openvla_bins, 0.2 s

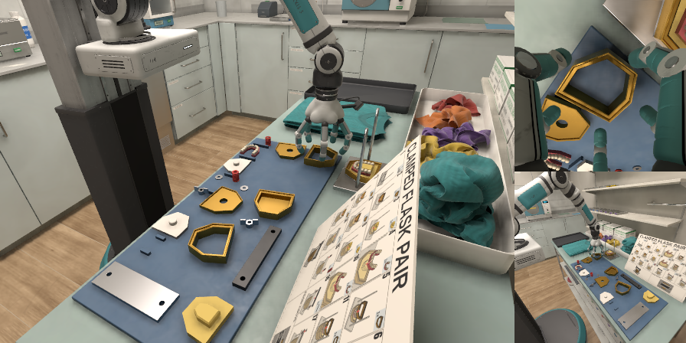R 190 -74 907, 4 84 54, -69 41 -59, 104, tips 0 -61 147, 57 -19 146, 35 48 146, -35 49 147, -58 -18 147. Base. Camera 496, -4 -84 -54

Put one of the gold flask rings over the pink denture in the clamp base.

129 138 135 128 128 128 169 128 128 128 128 128 128 128 128 128 128 128 128 128 128 128 128 128 128
